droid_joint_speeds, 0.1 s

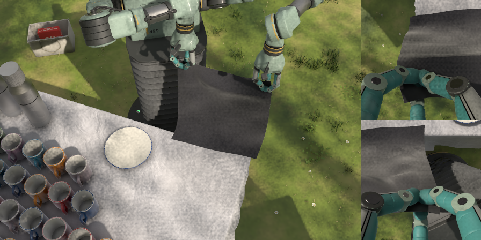R joints 120 3 -86 117 -101 108 49, 309 43 302, 14 -9 -99, -86 -51 -8, 0, tips 0 -9 143, 4 2 142, -7 4 142. L joints 132 56 -117 111 -100 97 -70, 458 294 300, 15 -9 -98, -1 -100 9, 0, tips 0 1 145, 7 -5 143, -5 -9 145. Torso joints 277. Camera 1193 -54 1278, -56 4 -83, 15 99 -5

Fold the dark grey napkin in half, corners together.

[0.17, -0.02, 0.12, -0.13, 0.15, 0.11, -0.13, 0.86, 0.000, 0.000, 0.000, 0.000, 0.000, 0.000, 0.000, 0.000, 0.000, 0.20, -0.01, 0.01, -0.08, 0.06, 0.22, -0.16, 0.78, 0.000, 0.000, 0.000, 0.000, 0.000, 0.000, 0.000, 0.000, 0.000, -0.001]
